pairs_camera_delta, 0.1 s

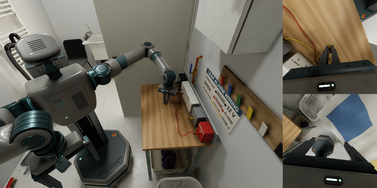R -225 275 472, 8 75 66, -76 48 -45, 128. L 196 68 1050, 4 71 70, -91 -27 32, 12. Base. Camera 848, -8 -75 -66

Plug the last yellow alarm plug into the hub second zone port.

R: position x=+0 y=+0 z=+0 rotation rx=+0.0 ry=+0.0 rz=-0.1 | L: position x=+14 y=+6 z=-10 rotation rx=-1.2 ry=-6.9 rz=-9.5 grip=-12 | base forward=+0 left=+0 turn_left=+0.0
